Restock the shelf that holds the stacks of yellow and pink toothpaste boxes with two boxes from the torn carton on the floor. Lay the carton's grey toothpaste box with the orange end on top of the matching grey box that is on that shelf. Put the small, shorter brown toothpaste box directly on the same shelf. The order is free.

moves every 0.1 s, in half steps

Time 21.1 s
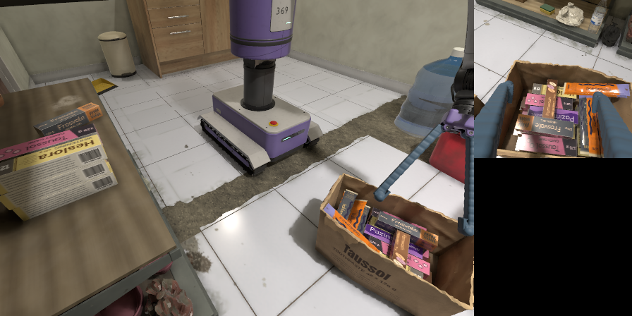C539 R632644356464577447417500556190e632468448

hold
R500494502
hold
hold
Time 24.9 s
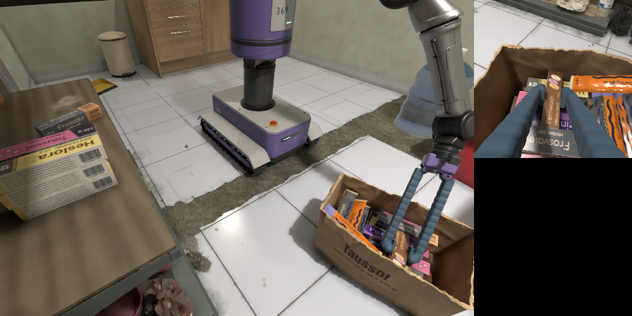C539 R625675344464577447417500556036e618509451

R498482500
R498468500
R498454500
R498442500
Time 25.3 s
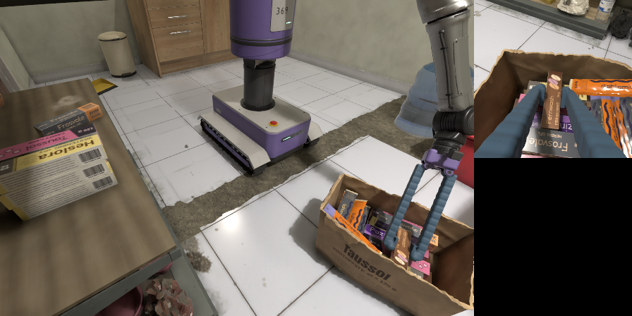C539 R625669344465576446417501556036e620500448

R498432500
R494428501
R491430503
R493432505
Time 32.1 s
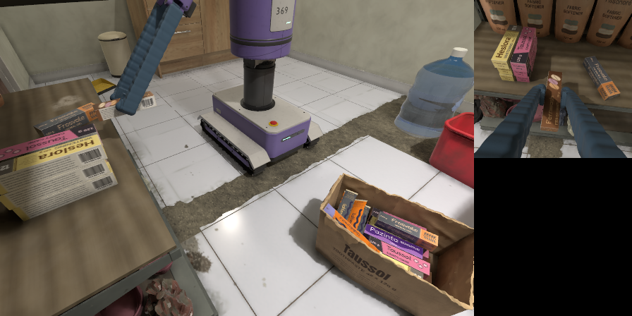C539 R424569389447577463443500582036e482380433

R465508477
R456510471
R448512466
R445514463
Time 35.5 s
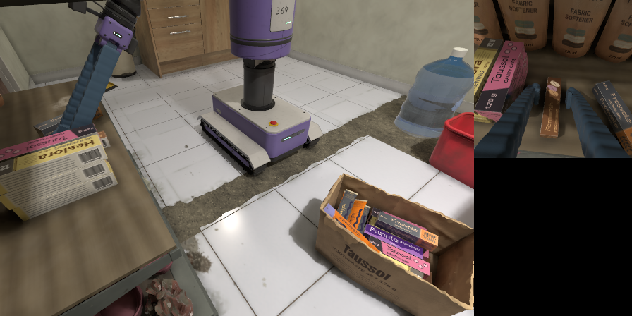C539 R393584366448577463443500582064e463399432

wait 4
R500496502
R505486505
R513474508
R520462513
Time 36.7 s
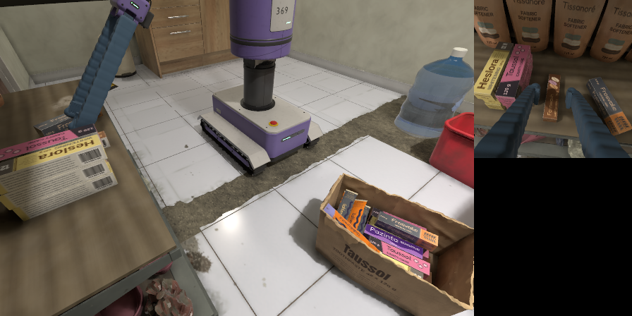C539 R404571374448576462441501581064e470386435

R565460542500496500500
R570470543502496500500
R572476543502496500500
R565484540502496498500
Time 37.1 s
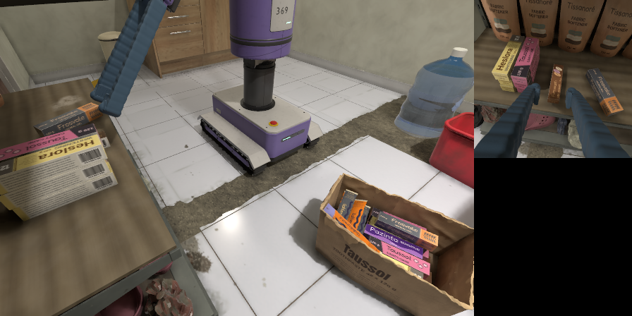C539 R420564384449576460439500579064e477377436

R554490532
R539494522502498498500
R528496514500498500500
R513498508
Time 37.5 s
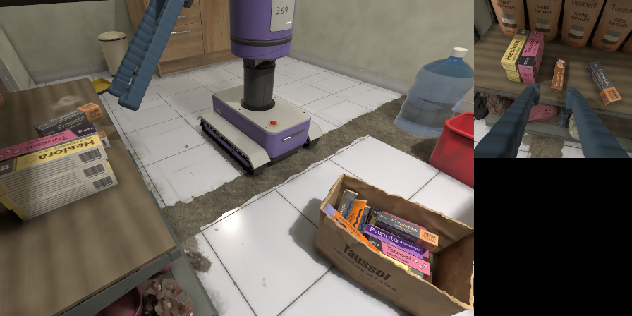C539 R428564388450576459437500578064e482375436

R504498503
hold
hold
hold
hold
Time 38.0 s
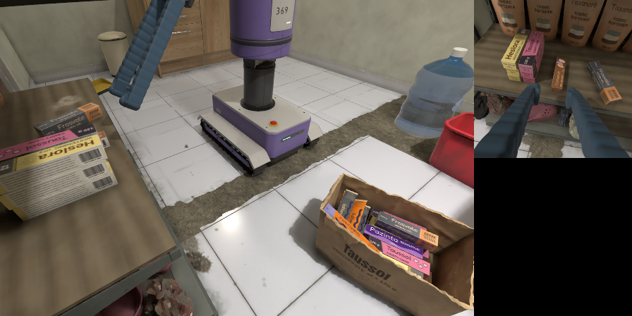C539 R428564388450576459437500578064e482375436

R511500496500496500510
R526504488500492500500
R543508480500488500500
R556512474500484500500
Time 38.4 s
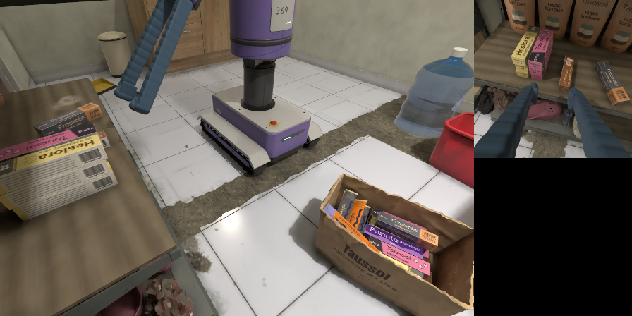C539 R435565385453576456432500573074e485376434

R571514468500480500500
R583516462500476498500
R591516459500474498500
R591516461500474498500
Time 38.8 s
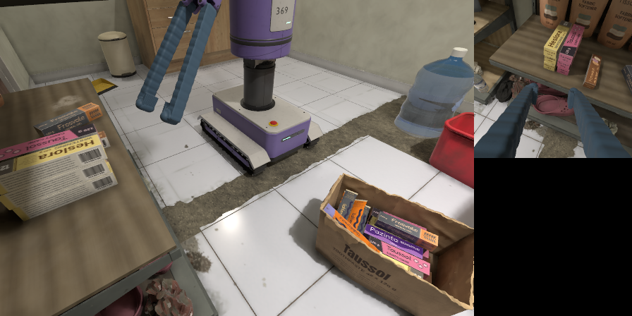C539 R453569377460577450421499561074e493380429

R592520465498472498500
R592524469498472498500
R592524469498472498500
R591522471500472498500
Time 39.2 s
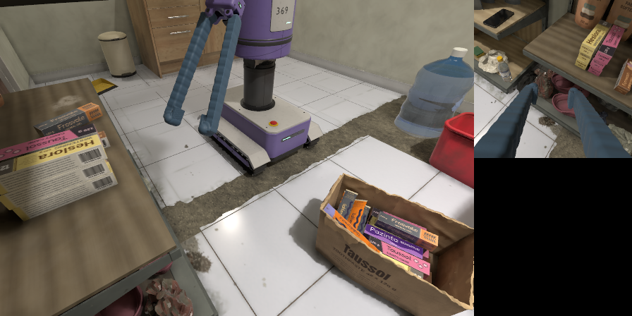C539 R473575370471577443410499544074e501385423

R591522473500472498500
R593522475498472498500
R594524478498472498500
R594526480498472498500
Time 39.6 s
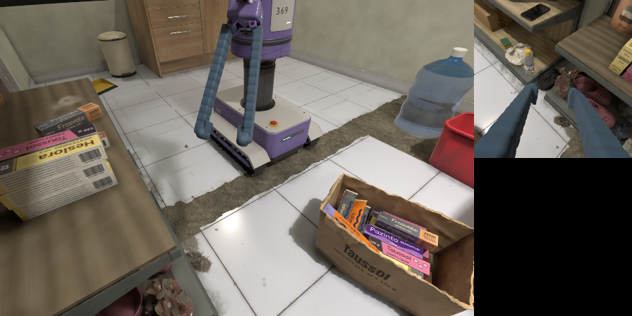C539 R494580365482577438403498526074e509391419

R594526478498472498500
R592530479501472496500
R593530484501470496500
R593528488500472498500
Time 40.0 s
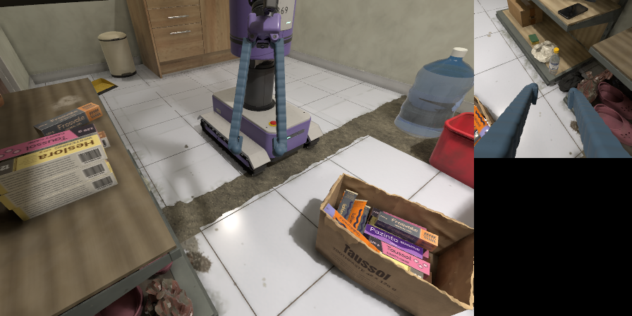C539 R514587361495577437400499506074e517398415

R594526492498472498500
R594524494498474498500
R595526498501474496500
R599528501500474498500
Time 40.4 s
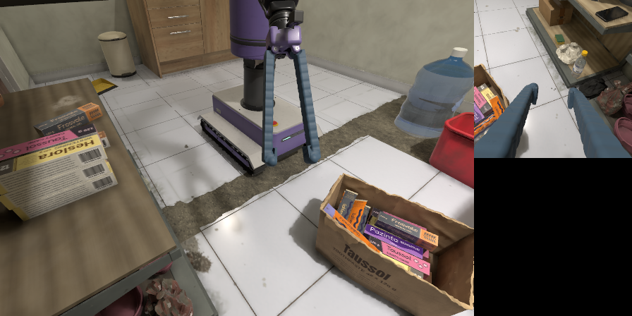C539 R535594360507577437401499487074e526404412

R595528502500476498500
R596528506500476498500
R596528506499476496500
R596530504499474496500
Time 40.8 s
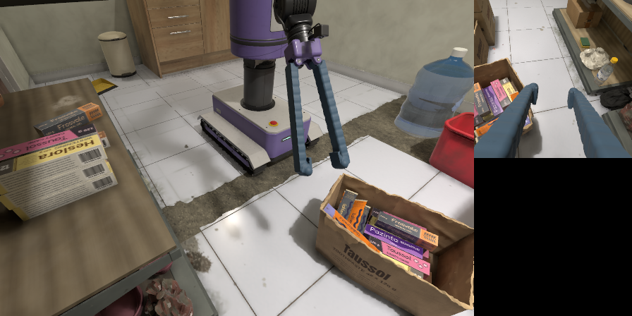C539 R554600360517577438404499473074e537411410

R594534506500474498500
R594534508500476498500
R596534510500476498500
R594534510500476498500
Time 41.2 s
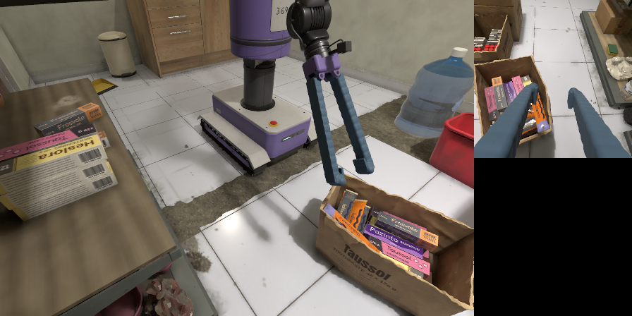C539 R577609362529577443411499454074e547419409

R592536510500476498500
R592538508500474498500
R589538511500474498500
R587540513500474498500
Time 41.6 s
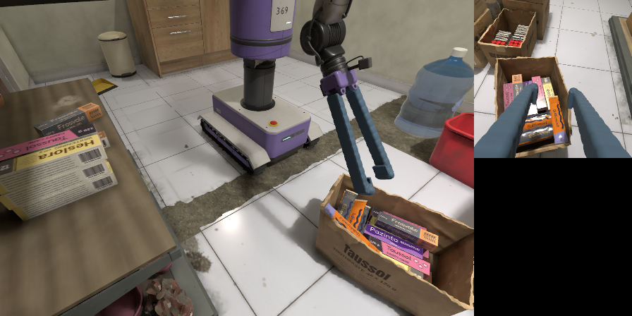C539 R597618364538577450421499439074e557427409

R585544511500476498500
R584546508500476498500
R579554512500480498500
R575562513500484498500
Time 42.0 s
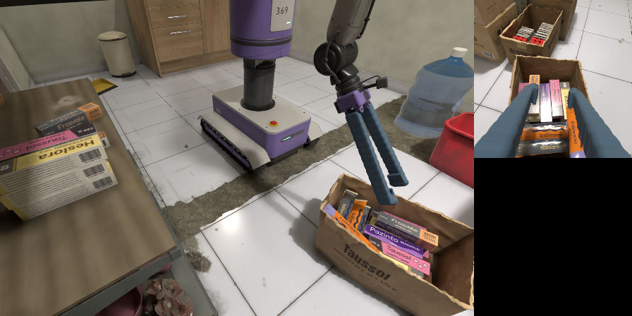C539 R615630367546578457432500427074e566438409

R571570511498486498500
R567570510498486498500
R555562508500488498500
R545550509500490500500
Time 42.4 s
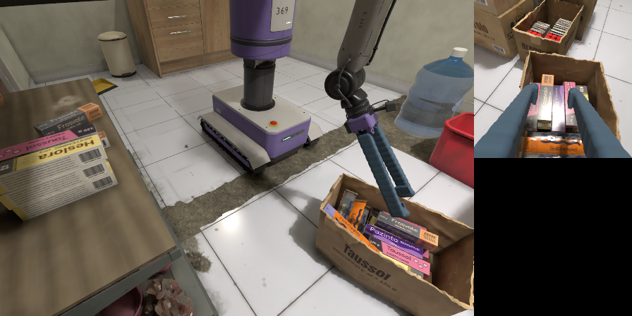C539 R628644368550577461438500421074e574454411

R531536507498494500500
R521524505498496500500
R512512504
hold
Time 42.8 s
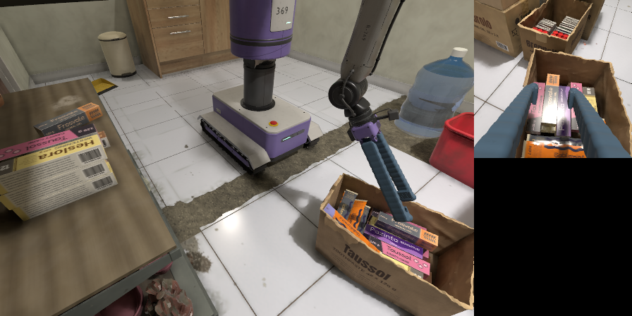C539 R633651369551577462441499419074e578461413

hold
hold
R500500498500500500487
R503506496
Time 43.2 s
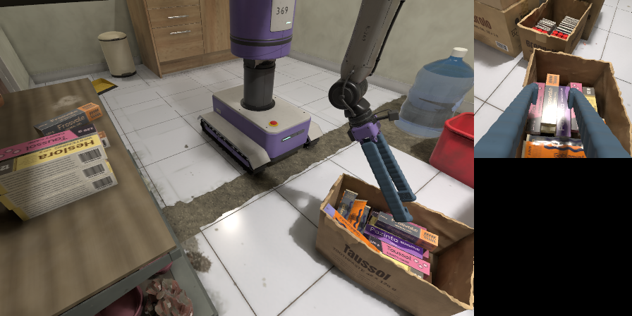C539 R633651369551577462441499419067e578461413

R507512497
R509516495500498498500
R511524494
R511530494
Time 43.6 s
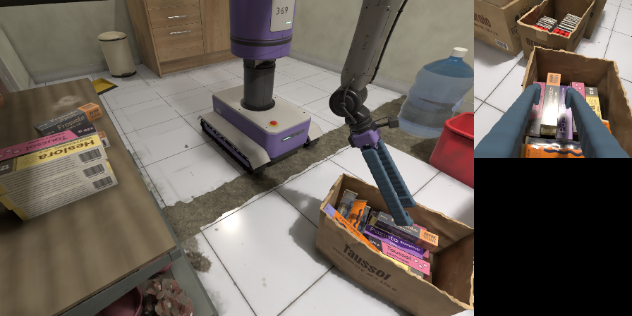C539 R635656368552577463442500418061e578466413

R513530492
R511532492
R514532490
R514534490
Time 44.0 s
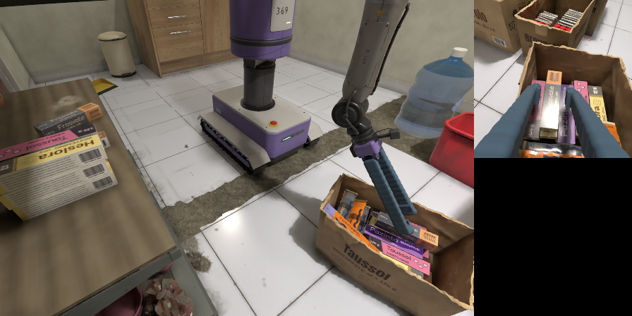C539 R638664366553577463442501418061e579474415

R512532490
R511530492
R511526494
R509522495
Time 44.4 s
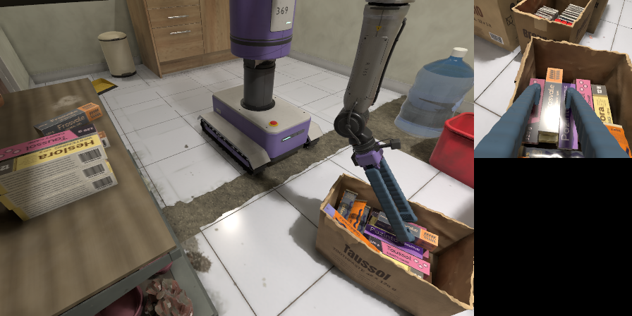C539 R641672364552577463442501418061e580482417

R505516497
R505508497
hold
R500498500
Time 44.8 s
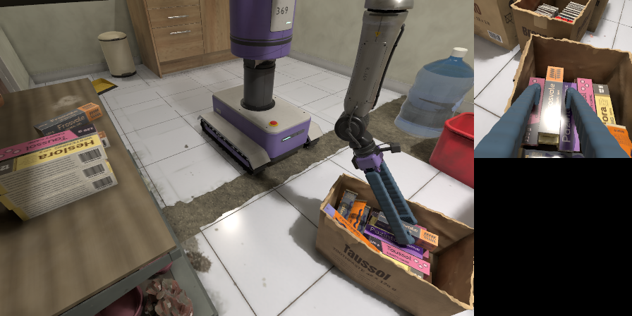C539 R642674363552577463442500418061e580486418

hold
hold
R500496500500500500472
R500496502
R502496502
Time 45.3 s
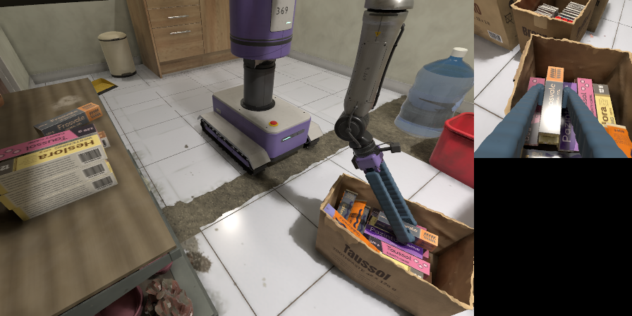C539 R642674364552577463442500418042e580486418

hold
hold
hold
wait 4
R498488500
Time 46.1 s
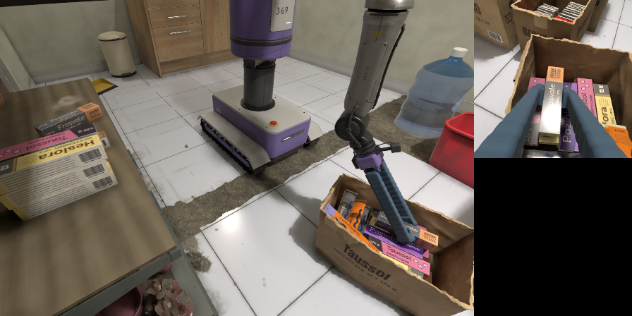C539 R642674364552577463442500419042e581486418

R498476502
R500464502
R502454500
R500442498
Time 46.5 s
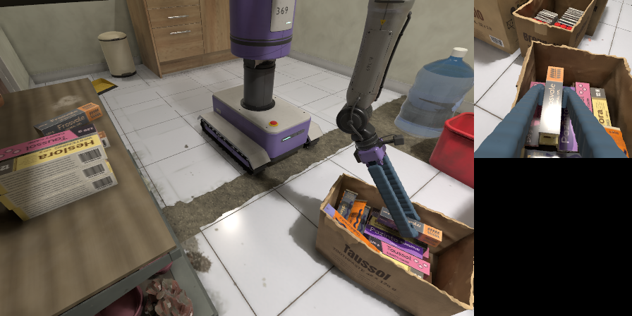C539 R642666364552577463442500419042e581479417

R498434498
R496430499
R494428499
R492426497
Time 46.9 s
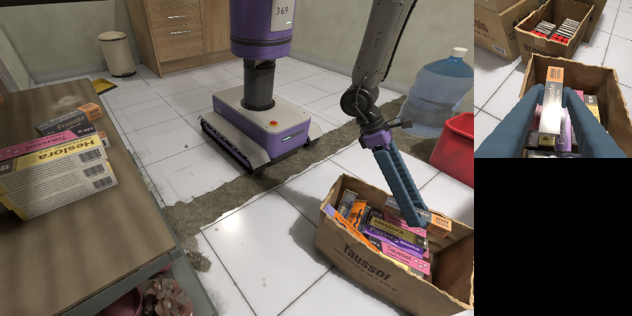C539 R640652364552577462442500419042e582465414

R490428497
R490438497
R492450499
R494462499
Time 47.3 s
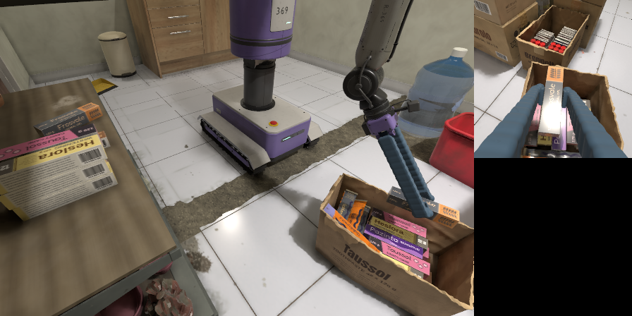C539 R639640363552577463442500419042e580452413

R494472499
R496484499
hold
hold
hold
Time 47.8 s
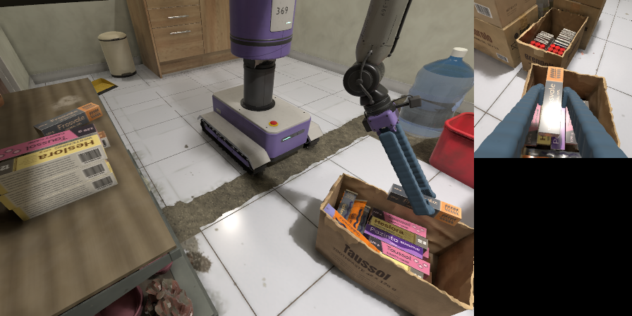C539 R638638363552577463442500418042e579449413

R486488498500502500500
R472478496500504500500
R458466494500508500500
R447458492500512500500
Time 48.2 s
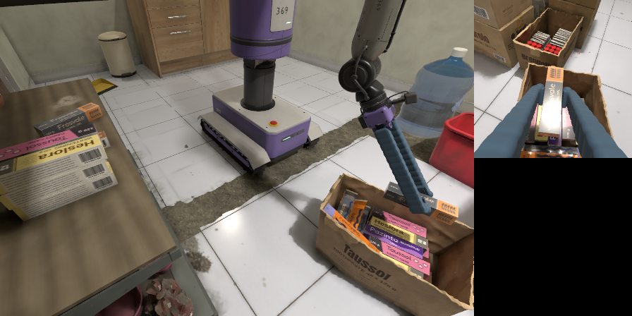C539 R633634362551577461439500421042e576445412

R430450492500514500500
R416444492500516500500
R412442493500516500500
R410442493500518500500
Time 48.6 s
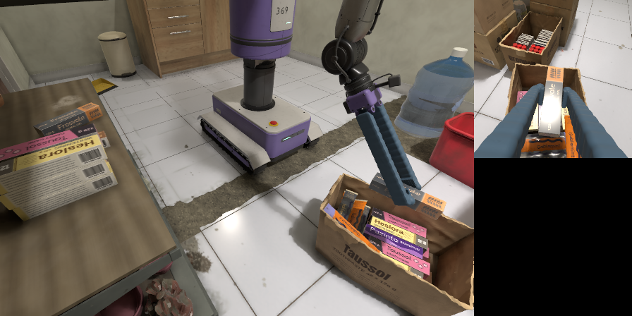C539 R616623360547576455431500428042e566434409

R410444495500518500500
R410446497500518502500
R407446498500518502500
R407448502502518502500
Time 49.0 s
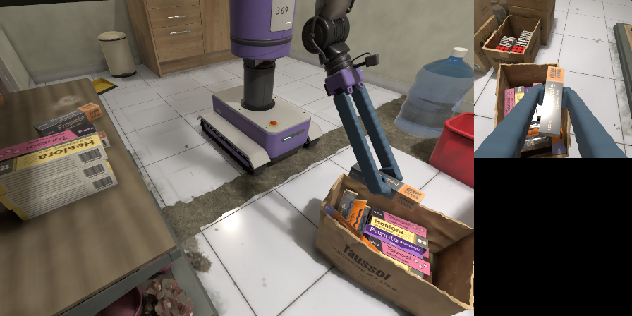C539 R596612359540576449422500438042e554423409

R407448502500518500500
R409448503500518500500
R406448506500518500500
R406448508500518502500
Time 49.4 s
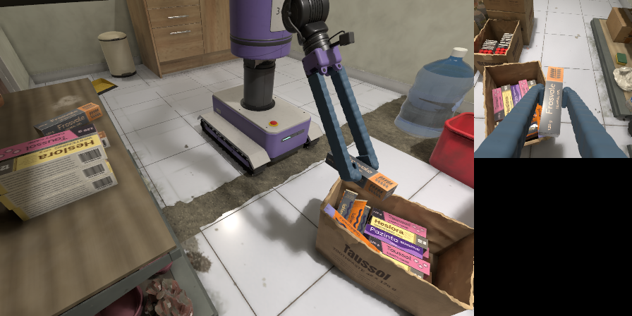C539 R575601360533576445414500449042e541412410

R403448510500518502500
R404448508500518500500
R402450508500518500500
R403454510502518502500
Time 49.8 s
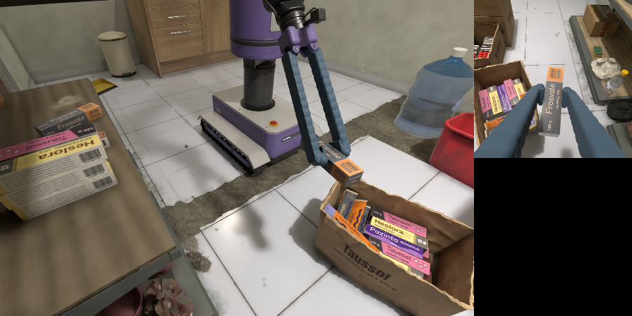C539 R554591362526576441408501461042e526403412

R403454512500518502500
R401454514500518502500
R401458514500518500500
R401464516500518500500
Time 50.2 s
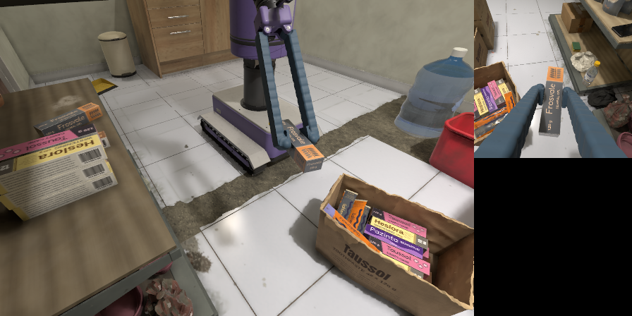C539 R533581364518576438404501473042e512393417

R401464516500518502500
R402464518502520502500
R401466524502520502500
R401470528500520502500
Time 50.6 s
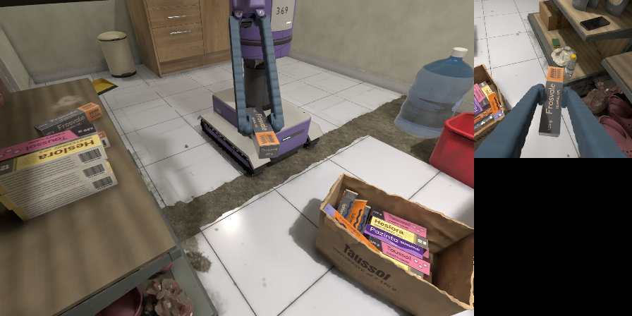C539 R511575369509577436401500486042e498386424

R401472530500520502500
R402476532500520502500
R401482538500520500500
R399484540500518500500
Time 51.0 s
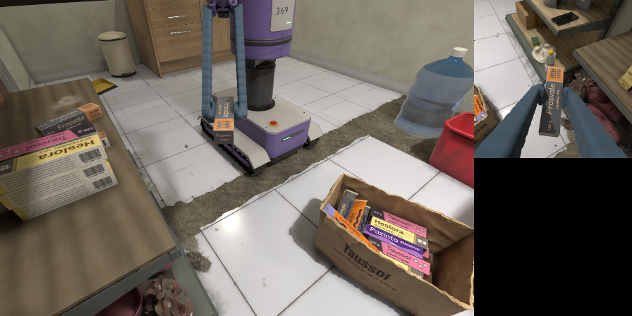C539 R490570376500576435400501500042e484382430

R401484540502518502500
R403484542502518502500
R404486544502518502500
R404486544500518502500
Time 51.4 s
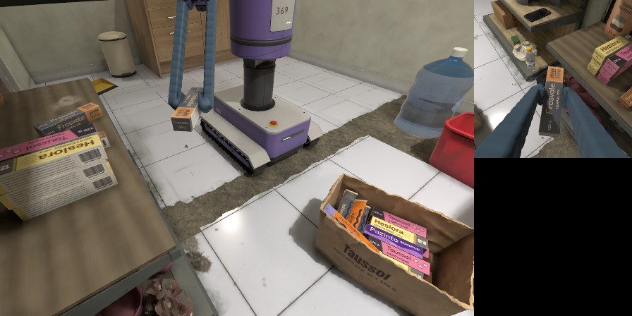C539 R468567385492577436401501513042e469379439

R406484545500518502500
R408484547500516502500
R409486551502516500500
R409490553502518500500
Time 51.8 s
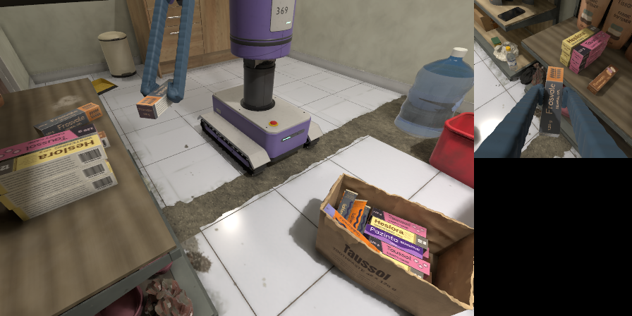C539 R448565395485576437403501524042e455377450

R409492555502518502500
R411492555502516502500
R411492555500516502500
R413492556500516502500
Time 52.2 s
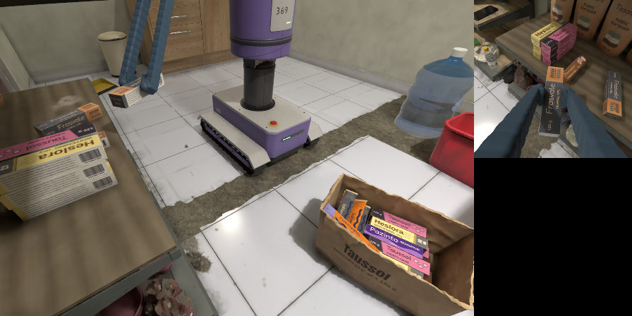C539 R431564405478576439406500534042e443375462

R422494549502516500500
R435494541502514500500
R453498531502510502500
R468498524502506502500
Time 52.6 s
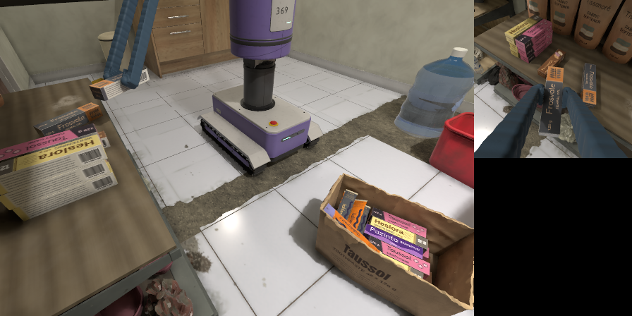C539 R414563416472576442410501544042e436375472

R484498514
hold
hold
hold
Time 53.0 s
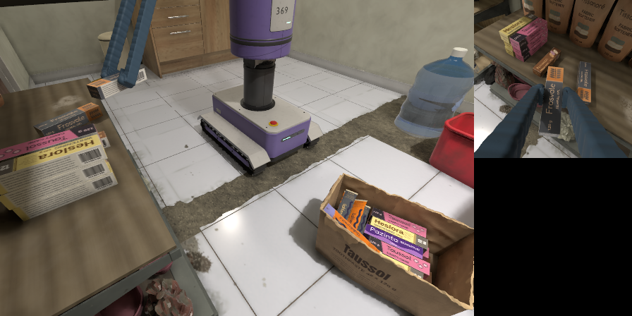C539 R412563418471577443411500545042e435374473

hold
hold
R500498500
hold
hold
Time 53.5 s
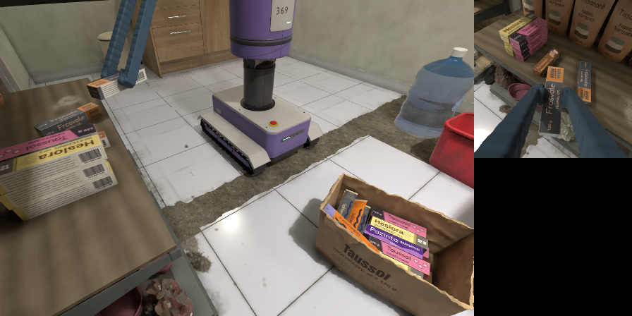C539 R412564418471577443411500545042e435375472

hold
R494498499500502500500
R486498498
R476500498500502500500
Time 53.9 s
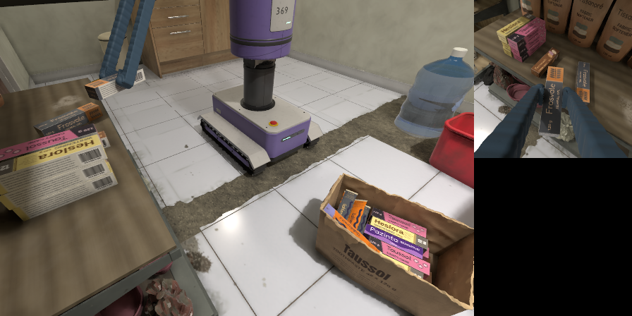C539 R410564417471577443411500546042e435375473

R468502497
R460504496500504500500
R453504493
R451504491500504502500
